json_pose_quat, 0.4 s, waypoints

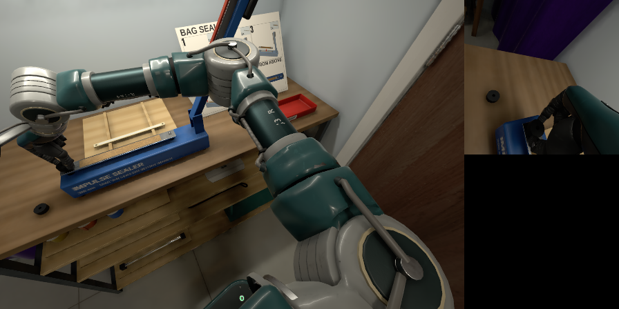R 598 105 99, 1 0 -100, 79 61 1, 12, tips 16 28 124, 15 65 126, 6 44 63, -10 41 57, -21 41 51. Base. Camera 116 -50 470, 51 -40 -77, -62 -79 0
{"arm": {"position": [0.598, 0.105, 0.099], "rotation": [0.003, 0.439, 0.898, 0.003], "gripper": 0.012, "thumb": [0.016, 0.028, 0.124], "index": [0.015, 0.065, 0.126], "middle": [0.006, 0.044, 0.063], "ring": [-0.010, 0.041, 0.057], "little": [-0.021, 0.041, 0.051]}, "base": [0.000, 0.000, 0.000]}

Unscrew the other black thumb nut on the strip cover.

{"arm": {"position": [0.599, 0.104, 0.098], "rotation": [-0.001, 0.439, 0.899, 0.005], "gripper": 0.000, "thumb": [0.017, 0.039, 0.121], "index": [0.018, 0.048, 0.121], "middle": [0.006, 0.045, 0.063], "ring": [-0.011, 0.043, 0.056]}, "base": [0.000, 0.000, -0.001]}
